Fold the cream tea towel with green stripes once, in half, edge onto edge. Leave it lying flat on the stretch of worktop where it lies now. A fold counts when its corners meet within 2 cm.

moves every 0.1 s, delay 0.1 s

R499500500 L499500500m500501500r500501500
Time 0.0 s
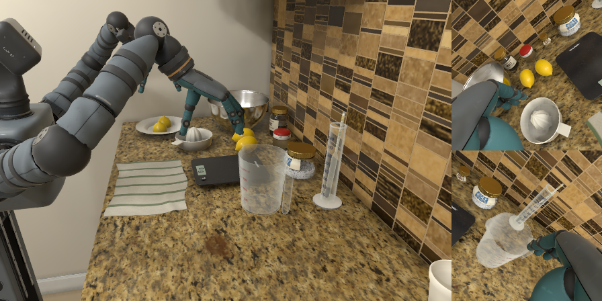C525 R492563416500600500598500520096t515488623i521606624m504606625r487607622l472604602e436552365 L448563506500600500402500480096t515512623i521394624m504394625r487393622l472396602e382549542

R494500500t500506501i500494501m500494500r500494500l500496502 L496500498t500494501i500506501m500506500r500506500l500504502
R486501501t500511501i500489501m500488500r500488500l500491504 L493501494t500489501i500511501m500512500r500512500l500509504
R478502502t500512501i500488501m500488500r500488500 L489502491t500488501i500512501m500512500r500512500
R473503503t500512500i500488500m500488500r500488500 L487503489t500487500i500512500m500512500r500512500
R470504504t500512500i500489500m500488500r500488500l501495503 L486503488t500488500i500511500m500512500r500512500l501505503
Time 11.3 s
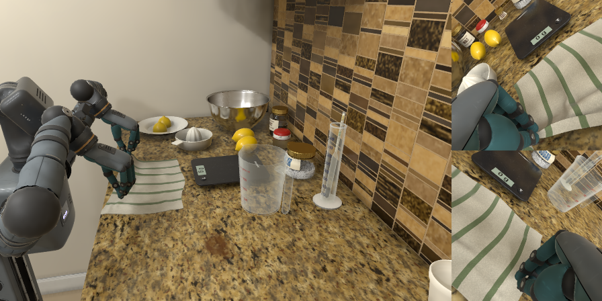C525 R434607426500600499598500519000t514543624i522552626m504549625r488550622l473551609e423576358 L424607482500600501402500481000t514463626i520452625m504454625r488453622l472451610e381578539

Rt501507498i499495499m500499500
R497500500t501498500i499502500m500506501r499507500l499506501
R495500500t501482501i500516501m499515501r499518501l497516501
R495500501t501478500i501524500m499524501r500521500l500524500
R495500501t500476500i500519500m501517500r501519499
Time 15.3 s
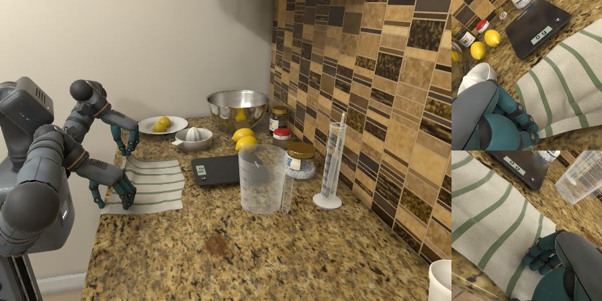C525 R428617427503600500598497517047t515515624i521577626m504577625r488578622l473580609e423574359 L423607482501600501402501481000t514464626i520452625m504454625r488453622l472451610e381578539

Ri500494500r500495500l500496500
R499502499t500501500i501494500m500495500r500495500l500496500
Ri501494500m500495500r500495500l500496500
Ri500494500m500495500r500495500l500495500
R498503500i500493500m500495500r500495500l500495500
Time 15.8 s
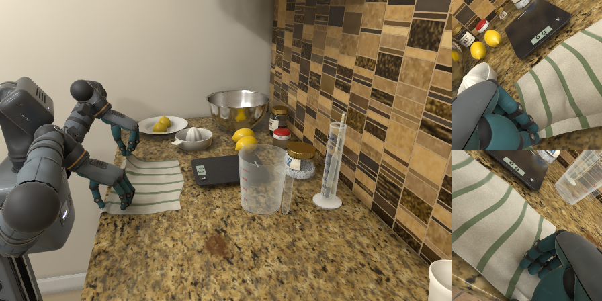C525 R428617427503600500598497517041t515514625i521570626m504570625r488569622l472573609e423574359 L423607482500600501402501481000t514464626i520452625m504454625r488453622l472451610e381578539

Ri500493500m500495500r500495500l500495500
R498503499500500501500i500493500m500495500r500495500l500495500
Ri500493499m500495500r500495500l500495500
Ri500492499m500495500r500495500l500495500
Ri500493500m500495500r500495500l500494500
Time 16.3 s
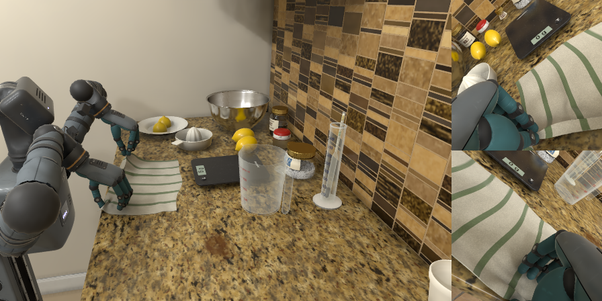C525 R428617427503600501598497517032t515515625i521561626m504562625r488562622l472565609e423574359 L423607482501600501402501481000t514464626i520452625m504454625r488453622l472451610e381578539

R499502499i500495500m500495500r500495500l500494500
Ri500495500m500495500r500495500l500494500
Ri500494500m500495500r500495500l500494500
R498503499i500494500m500495500r500495500l500494500
Ri500493499m500495500r500495500l501494500
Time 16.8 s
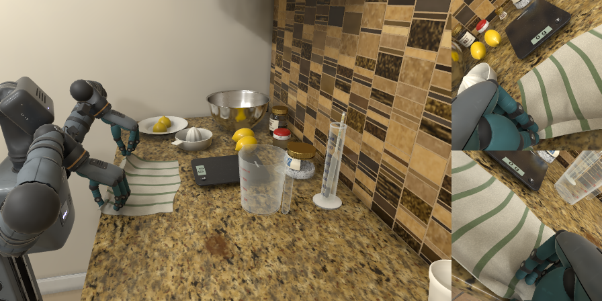C525 R428617427503600501598497517024t515515625i521553626m504554625r488554622l472556609e423575359 L423607482501600501402501481000t514464626i520452625m504454625r488453622l472451610e381578539

Rm500495500r500494500l501494500
Rm500496500
R499502500t500512499i500498499m500501500
Rt501521497i499495498m500500499
Rt502528495i499492497m500497499
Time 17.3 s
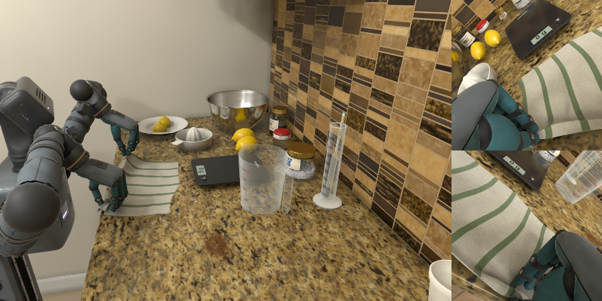C525 R428618427502600501598498517014t515517625i521543623m504547624r488547622l473549610e423574359 L423607482501600501402501481000t514464626i520452625m504454625r488453622l472451610e381578539

Rt502528494
R502502500t502528493m500495499
Rt502527493m500496499
R504502500t502527493
Rt502527493
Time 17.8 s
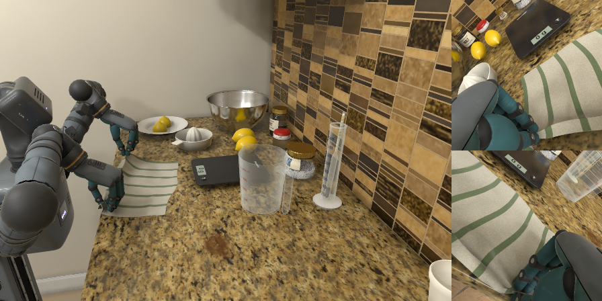C525 R427618427501600500599499517003t515522625i520538620m504542623r488547622l473549610e423574359 L423607482501600501402501481000t514464626i520452625m504454625r488453622l472451610e381578539

Rt502528493
hold
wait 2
R502498500500501499500i499500500
R502495499t502526493m500501500
R503488499501503498500t502523494
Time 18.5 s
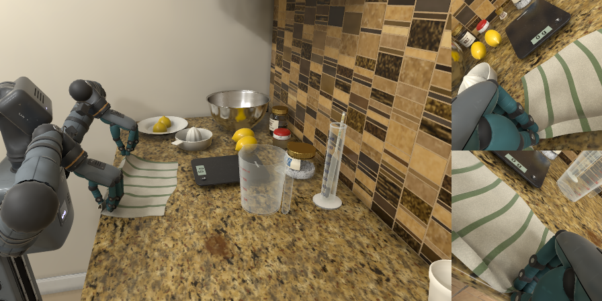C525 R426618427501600500599499517001t515524625i520539621m504541623r488547622l473549610e423574359 L423607482501600501402501481000t514464626i520452625m504454625r488453622l472451610e381578539

R502483499500506499500i500498499
R499481499500507500500t502516495
R499480498500507500500m501499500
R499486498500505500500
Rt502515496i500494498
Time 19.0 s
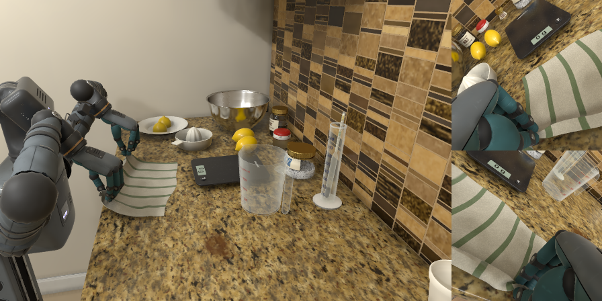C525 R428609427502600500600498506000t515530624i520544623m504544624r488547622l473549610e421571361 L423607482501600501402501481000t514464626i520452625m504454625r488453622l472451610e381578539

Rm500498499
Rt502514496
hold
hold
R505494499 L506494499500501500500
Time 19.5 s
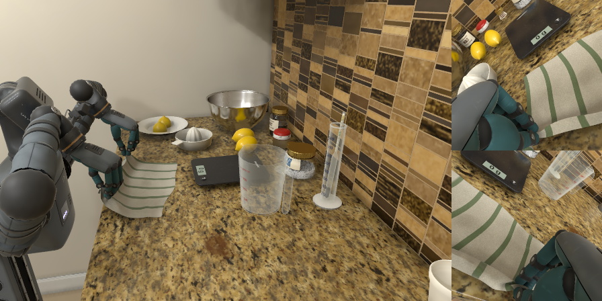C525 R428608426501600500600499505000t515530624i520544623m504544624r488547622l473549610e420570362 L423607482501600501402501481000t514464626i520452625m504454625r488453622l472451610e381578539

R512488498e500502497 L514488499500503500500
R516488497500501501500e497501496 L519489499500504500500
R517491497e495500496 L520492498499504500500
R517495497e499502496 L520496498500504500500
R516500497500501499500 L519501498500504500500
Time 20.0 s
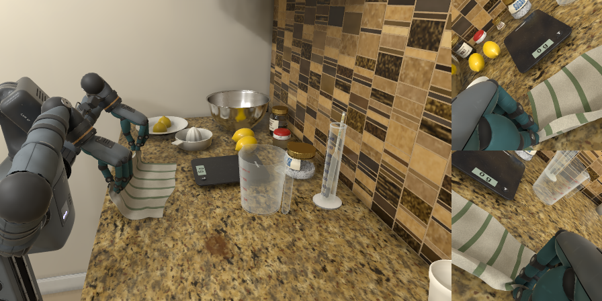C525 R435603426500600500600500504000t515530624i520544623m504544624r488547622l473549610e419570360 L432602481500600500401500487000t514464626i520452625m504454625r488453622l472451610e384577537

R515505498 L518506498500504499500
R514509498500501500500 L516510499500504499500
R511513498 L512513499500504500500
R508516498 L509515498499504500500
R506516499501501500500 L505517499499503499500
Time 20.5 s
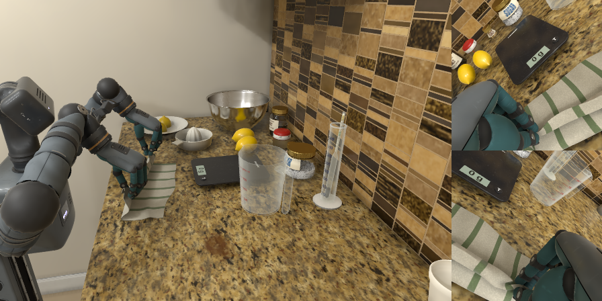C525 R444607425500600500600500503000t515530624i520544623m504544624r488547622l473549610e422574359 L441607481499600500400499495000t514464626i520452625m504454625r488453622l472451610e389580537

R503515500 L502516499500503500500
R500509500 L500509499
R499503499 L499503500
L499500500
hold
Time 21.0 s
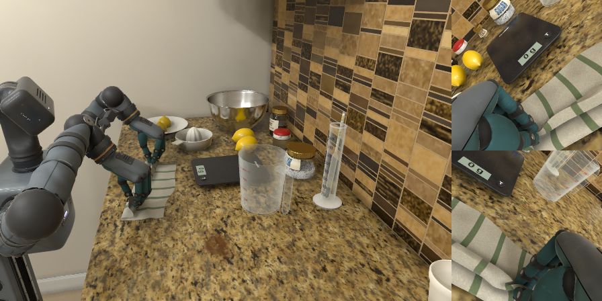C525 R445613424500600501600500502000t515530624i520544623m504544624r488547622l473549610e424577357 L443613481499600500400499498000t514464626i520452625m504454625r488453622l472451610e390583539

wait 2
R506500499499499500500 L500500498500498499500
R512500497499497500500i500495498 L500500496500497499500
R509500497t501510497i501501500m500504500r500505500l499504500 Lt502485495i501503499m500498499r500496500l499496500
Rt501503499i501512502m500512501r499514501l499509501 Lt501498497i501491501m500488500r499486501l499488500
Rt500498500i501517502m500515501r500516500l499516501 Lt501507498i501484501m500482500r500484500l499486500
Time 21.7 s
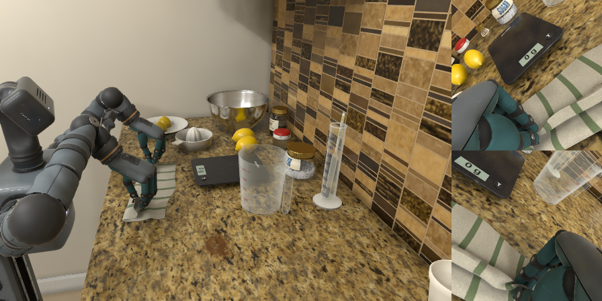C525 R449613424500600500600500504000t515530624i520545624m504545624r488548622l473550609e425579357 L443613480500600500400500496000t514464626i520452625m504453625r488452622l472450609e391583538

Rt500496501i500518502m500516501r501510499l500512500 Lt500511499i500484500m500484500r501490499l501486500
Ri500513500r500507499l499510499 Lr501493499l501492500
Ri500506499r500504500l501505499 Lt500504500i500496499m500497500r500496500l501496500
Ri500501499
Li500501500l500499500
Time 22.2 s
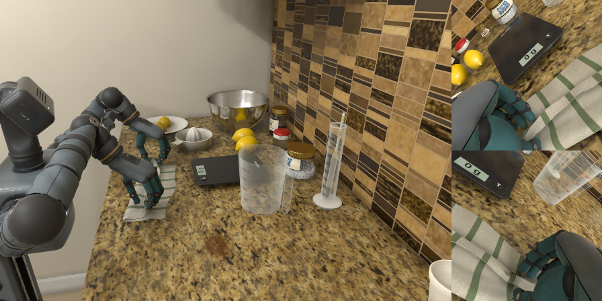C525 R449613424500600500600500504022t515528625i521565625m504565625r487565621l471567609e425579357 L443613480500600500400500496023t515472624i521434625m504434625r488435621l472433610e391583538

hold
hold
R501502499 L502502500
R503504499 L505504501
R507504498 L509504503
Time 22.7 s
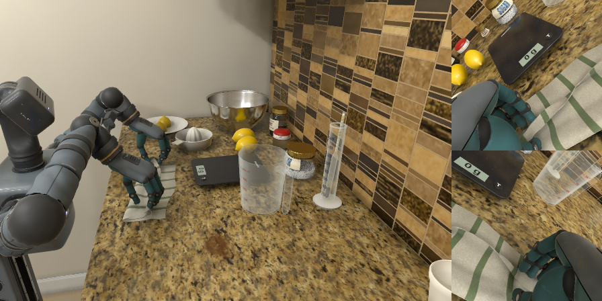C525 R449613423500600500600500504022t515528625i521565625m504565625r488566622l473568609e425579356 L444613480500600500400500496023t515472624i521435625m504434625r488434622l472432610e391583538

R511503498 L513503504
R513501497 L516501504
R513500497 L516500504
R513500497e500502499 L515499504e504499497
R513500497 L515500504
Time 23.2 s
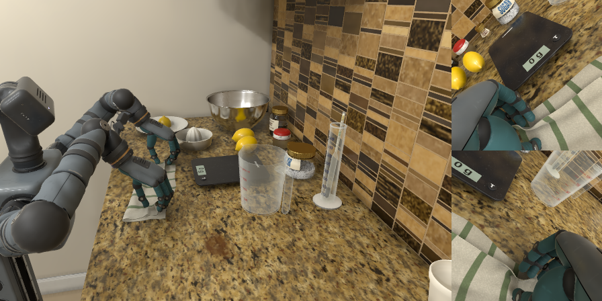C525 R455614422500600500600500504022t515528625i521565625m504565625r488566622l473568609e426581356 L451614482500600500400500496022t515472624i521435625m504434625r488434622l472432610e394585538

R511500498 L514500503
R510502498 L513502502
R507505499 L509505502
R503508500 L504507501
R500505500 L501505500
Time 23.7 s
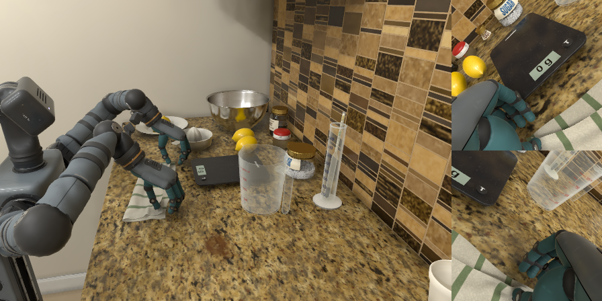C525 R462616421500600500600500504022t515528625i521565625m504565625r488566622l473568609e427583355 L459616483500600500400500496022t515472624i521435625m504434625r488434622l472432610e397585536

R499499500 L499500499
R499489500 L498489500
R498477500 L498477500
R493467501 L493467498
R487461502 L487461497
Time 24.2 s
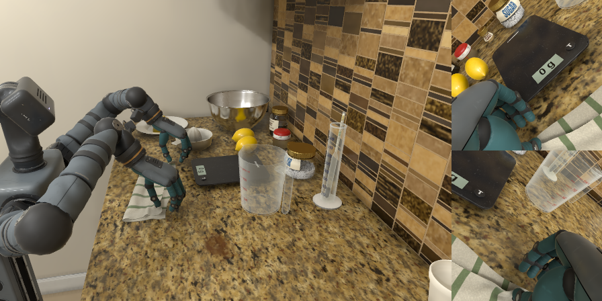C525 R462612421500600500600500504022t515528625i521565625m504565625r488566622l473568609e427582356 L460612484500600500400500496022t515472624i521435625m504434625r488434622l472432610e397584535

R479461502 L479460496
R472464502e487479508 L472463495e488481493
R468470502e481478505 L468470495
R467477502e481481504 L467477495
R472485503e487487504 L472485496
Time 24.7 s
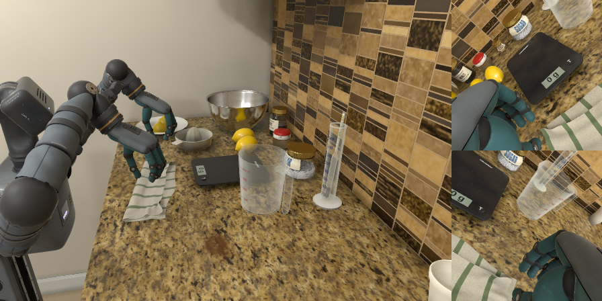C525 R450592422500600500600500504022t515528625i521565625m504565625r488566622l473568609e420571360 L447592481501600500400501496022t515472624i521435625m504434625r488434622l472432610e392575532

R479491502 L479492497
R489496501 L489497498
hold
hold
hold
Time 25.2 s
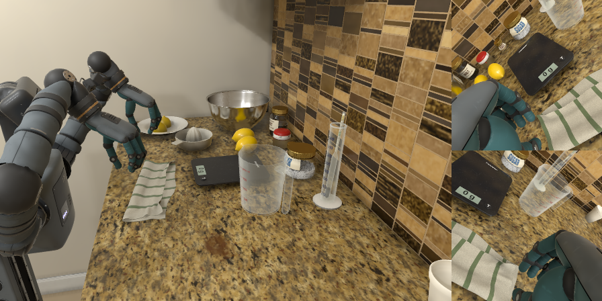C525 R441588423500600500600500504022t515528625i521565625m504565625r488566622l473568609e416567361 L438588480500600500400500496022t515472624i521435625m504434625r488434622l472432610e388572532

hold
hold
hold
hold
hold
